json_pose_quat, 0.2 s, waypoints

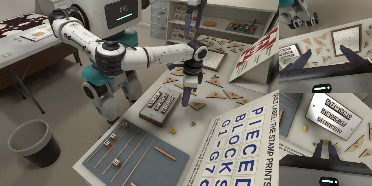R 513 -24 859, 0 0 -100, -46 89 0, 23. L 339 340 1037, 0 0 -100, 0 100 0, 128. Base. Camera 691 -540 1387, -49 56 -67, 77 63 -4
{"right": {"position": [0.513, -0.024, 0.859], "rotation": [0.001, -0.237, 0.972, 0.000], "gripper": 0.023}, "left": {"position": [0.339, 0.340, 1.037], "rotation": [0.000, -0.001, 1.000, 0.000], "gripper": 0.128}, "base": [0.000, 0.000, 0.000]}

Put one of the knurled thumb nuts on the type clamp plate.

{"right": {"position": [0.494, -0.012, 0.859], "rotation": [0.001, -0.308, 0.951, 0.000], "gripper": 0.015}}
